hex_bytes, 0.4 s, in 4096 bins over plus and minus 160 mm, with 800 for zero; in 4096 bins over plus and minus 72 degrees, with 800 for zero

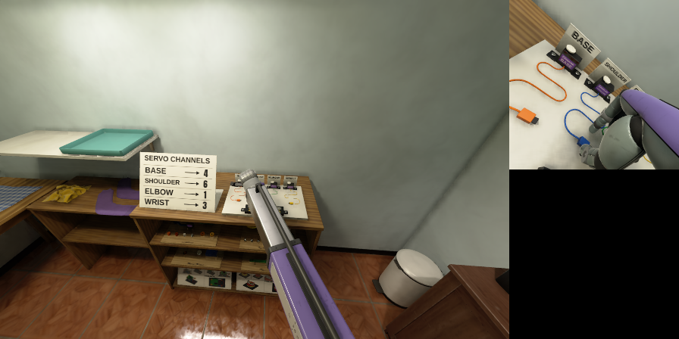R 2 657 730, 8 100 -4, 24 2 97, 5, tips 15 31 122, 16 65 123, 6 36 87, -9 31 79, -18 32 70. Base. Camera 705, 0 55 84, 100 0 0

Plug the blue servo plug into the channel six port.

806803886800800800F15800800800800800800800800800800800800800800800800800800
